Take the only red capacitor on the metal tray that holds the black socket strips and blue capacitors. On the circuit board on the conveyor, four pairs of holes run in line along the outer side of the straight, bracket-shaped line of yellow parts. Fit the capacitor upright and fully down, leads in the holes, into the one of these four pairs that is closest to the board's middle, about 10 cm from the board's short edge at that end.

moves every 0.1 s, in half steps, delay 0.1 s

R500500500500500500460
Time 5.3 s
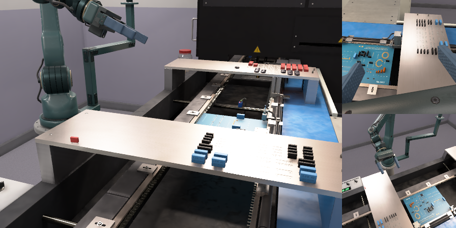C521 R482526447587543476484479404110

R492506491479492510460
R479514479446482528460
R470520467421472542500
R469520466413468549460
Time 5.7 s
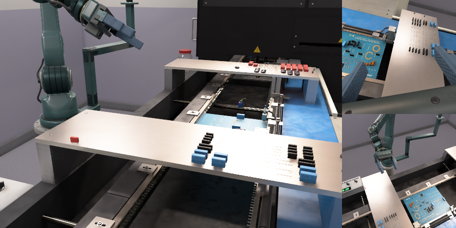C521 R479527444584547472495456410089

R469520469416464552468
R470520470419462555500
R472522472422460558500
R473520473425456560500
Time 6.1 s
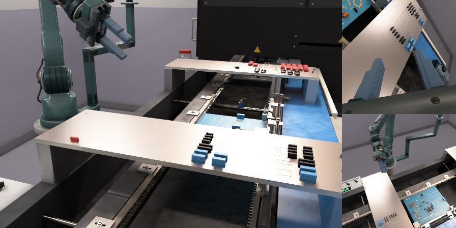C521 R473531438573557462537421452046

R475520474429454562500
R476518473432454565500
R478520474435452567500
R476520476439450569500
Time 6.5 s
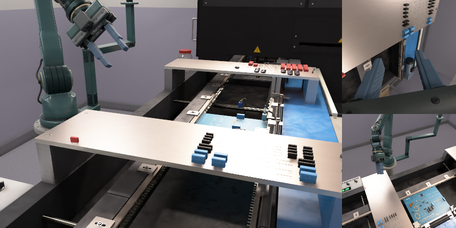C521 R468535433559565453576436507046

R475520477443448570500
R478520477446446573500
R478520477450444575500
R478522477454442576500
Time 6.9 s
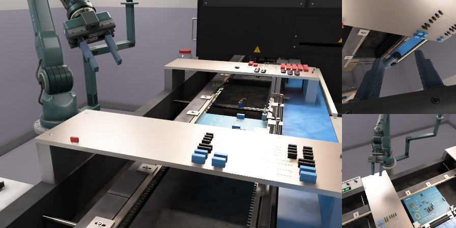C521 R464539428544571445584489553046

R478522477459442578500
R479522476463442579500
R478522477466442582500
R478522477471440582500
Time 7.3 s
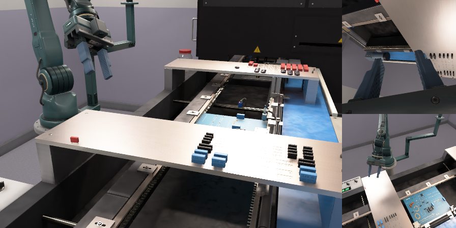C521 R459544424528575440548544576046

R479524479474440585500
R478526477481438586500
R478528477484438589500
R476530476490436589500
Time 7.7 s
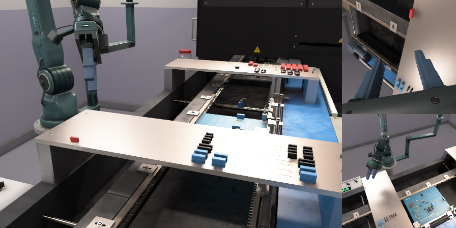C521 R455549419510576436481565574046

R478534477494436590500
R478538477499436593500
R479542479504436595500
R482546482507446581500
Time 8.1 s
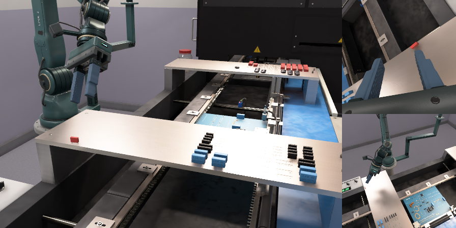C521 R450556415491574434420535549046

R486550486507462558500
R492540491504478533500
R496522496501490516500
hold
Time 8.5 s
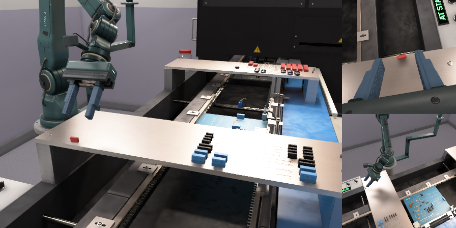C521 R448564412481572433404501528046

R500500500500500500500
hold
R499502499
R497512489500498500500
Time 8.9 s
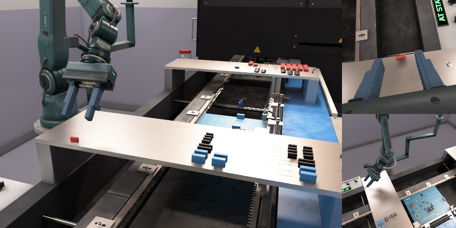C521 R448564412480572433404500528046

R494526480500496500482
R493536476
R494538477
R497536483
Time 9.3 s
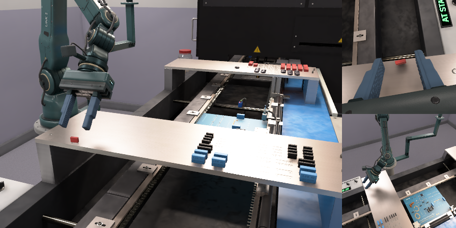C521 R447570408482572433403500526046

R497528489500498500500
R499516496
hold
hold
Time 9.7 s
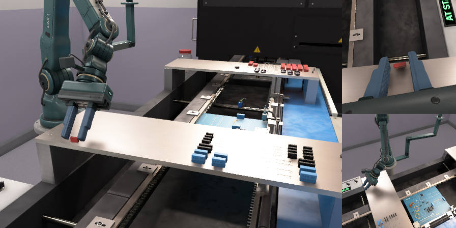C521 R446574406482572433403500525028

hold
hold
R500500500500500500472
hold
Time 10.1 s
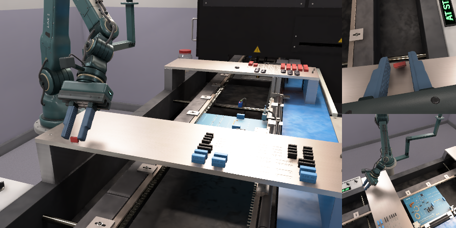C521 R446574406482572433403500525028

hold
hold
hold
hold
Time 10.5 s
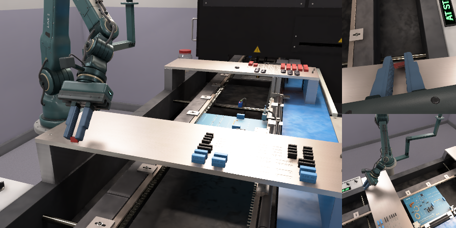C521 R446574406482572433403500525017

hold
hold
R510480507
R523460517503496500500
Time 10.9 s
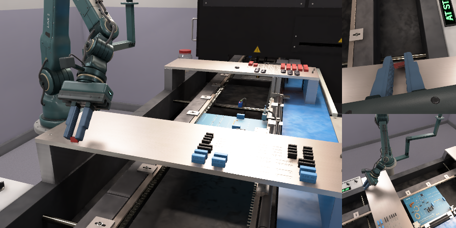C521 R446574406482572433403500525017

R551450540506486500500
R572458561508476500500
R591470575510468501500
R597482581513464501500
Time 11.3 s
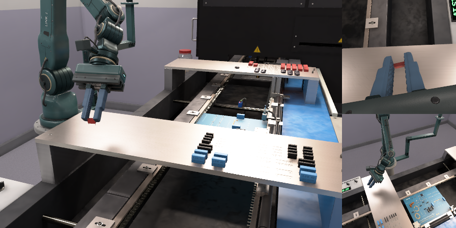C521 R457565415489574434401499514017

R601490583513460501500
R600496584511458500500
R601502583508456500500
R601506583508454500500
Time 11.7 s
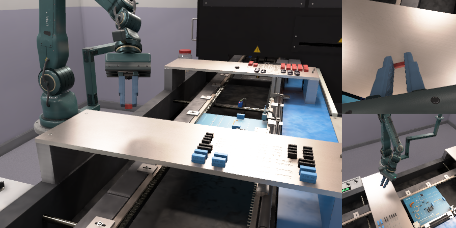C521 R477563432506579439401498487017

R603510584507452499500
R600512584506452497500
R599516583503452497500
R599518580501452496500
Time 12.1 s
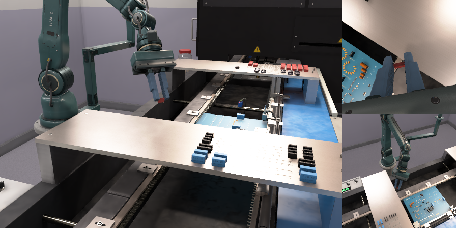C521 R497565448525581447410499456017

R597522581500452494500
R599524583499452493500
R597528581496454493500
R599532580496456493500
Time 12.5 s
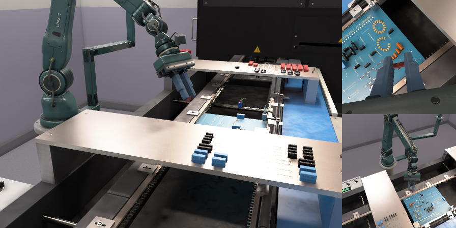C521 R516570464543580458429501430017

R596538580494458491500
R594542578494460491500
R589550575493462490500
R586558570493466490500
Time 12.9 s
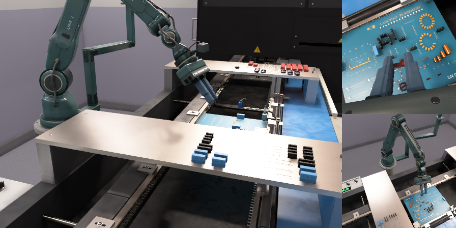C521 R535577480557576469451501413017

R573570563494476491500
R559576548496486496500
R537570531
R520554514
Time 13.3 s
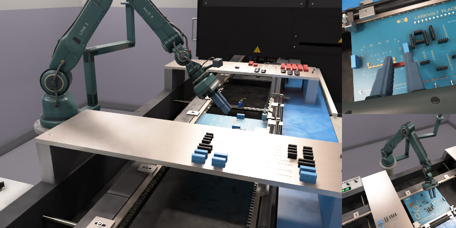C521 R549591491565572475465499406017

R506532506
hold
hold
hold
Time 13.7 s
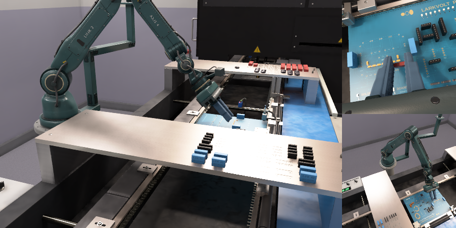C521 R550597493565572475465499406017

R499508499
R497516500
R497516500
R499508501
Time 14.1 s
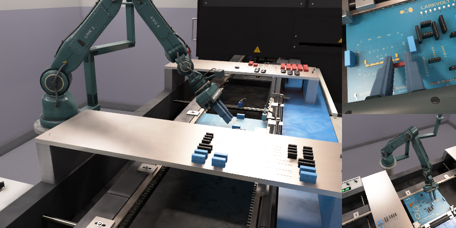C521 R550599493565572475465499406017

hold
hold
R500500500
hold
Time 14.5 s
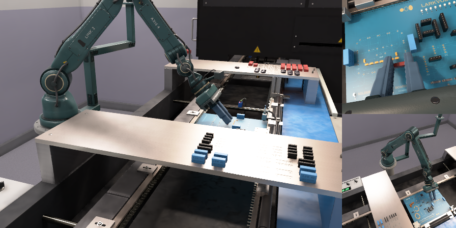C521 R550599493565572475465499406017

hold
hold
R500502500501500501500
R500504500
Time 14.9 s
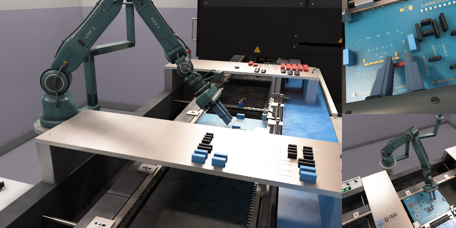C521 R550599493565572475465499406017

R500504500
R500504500
R500504500
R500504500
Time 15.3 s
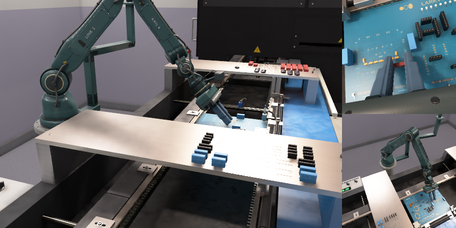C521 R550600493564572476465500406017

hold
R500506500
R500510500
R500510500
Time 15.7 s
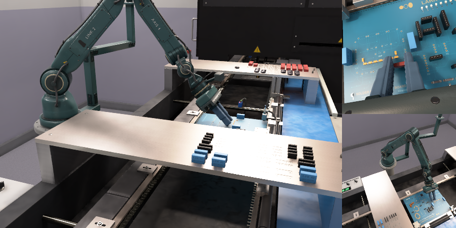C521 R550601493564572476465500406017

R500506500
R500500500
hold
hold
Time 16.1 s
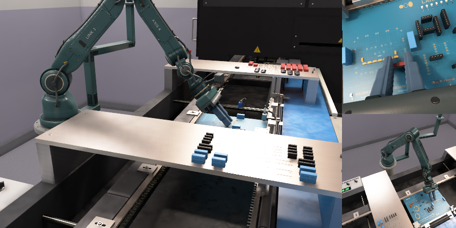C521 R550601493565572476465500406017

hold
hold
hold
R500500500500500500514
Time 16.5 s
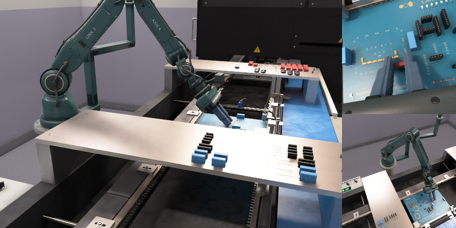C521 R550601493564572476465500406017

R500500500500500500509
hold
hold
hold
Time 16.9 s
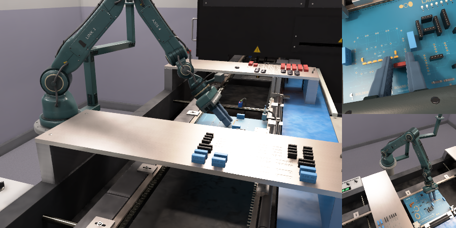C521 R550601493564572476465500406028

hold
R499496501
R496480501
R489458503500500500530
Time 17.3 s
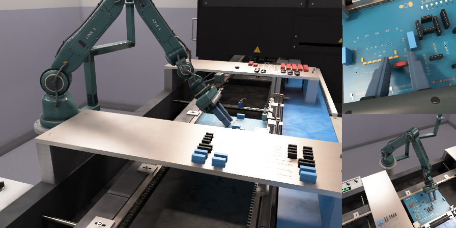C521 R550601493564572476465500406026

R479434507
R467422513
R463428514
R467446513
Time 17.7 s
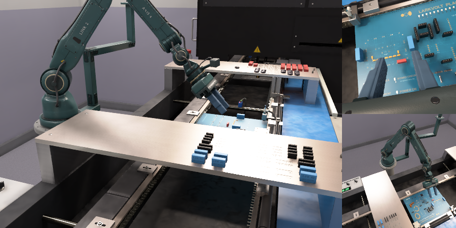C521 R545588495565572476465500406049

R482472507
hold
hold
hold
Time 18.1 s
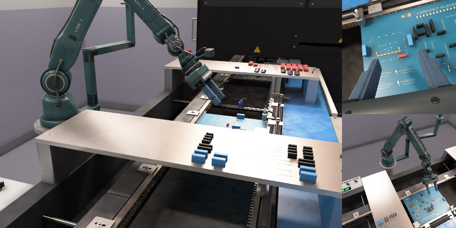C521 R542582496565572476465500406056

hold
hold
hold
hold
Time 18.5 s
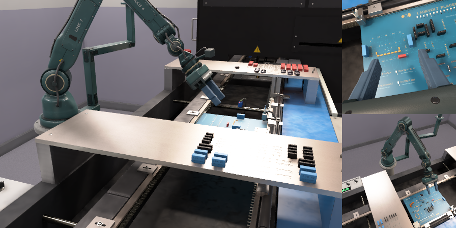C521 R542583496564572476465500406056

hold
hold
hold
hold
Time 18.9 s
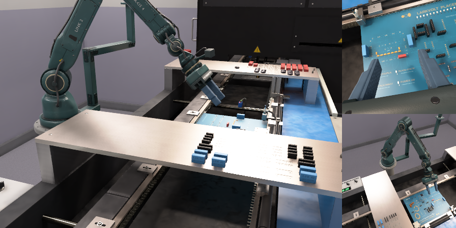C521 R542583496564572476465500406056

hold
hold
hold
hold
